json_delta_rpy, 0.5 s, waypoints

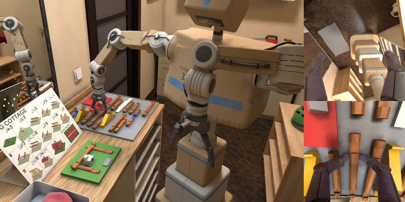R 149 -651 24, 0 0 -100, -42 91 0, 16, tips 0 -17 145, 0 15 146. L 375 163 338, 0 0 -100, 0 -100 0, 126, tips 0 75 146, 0 -74 147. Base. Camera 908 480 841, -65 -60 -48, -69 72 3

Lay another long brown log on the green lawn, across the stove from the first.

{"right": {"position": {"x": 2.3, "y": 2.2, "z": 41.3}, "grip": 0.01, "thumb": {"thumb_x": 0.0, "thumb_y": 12.3, "thumb_z": -5.2}, "index": {"index_x": 0.0, "index_y": -18.3, "index_z": -7.3}}, "left": {"position": {"x": 0.1, "y": -0.1, "z": 0.0}, "rotation": {"roll": 0.0, "pitch": -0.1, "yaw": 0.0}}, "base": {"forward": 0.1, "left": 0.1, "turn_left": 0.0}}
